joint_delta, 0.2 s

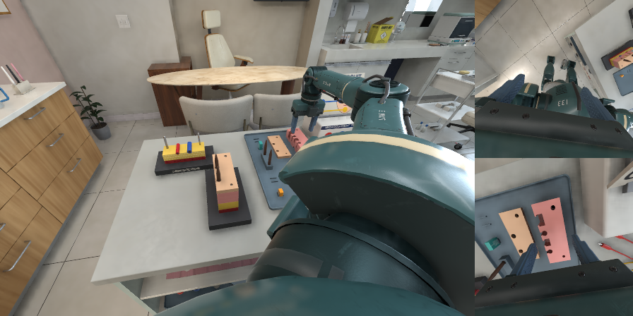R joints 90 88 -99 45 -84 84 -1, 284 -758 968, 1 0 -100, -67 -74 0, 68. L joints 154 33 -92 93 -31 115 -107, 257 131 1387, 0 0 -100, 0 -100 0, 110. Torso joints 434. Base. Head -52 40. Camera 82 -67 1372, 47 -60 -64, -79 -62 0

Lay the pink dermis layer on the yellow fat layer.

R495499497499506495504497 B500500500
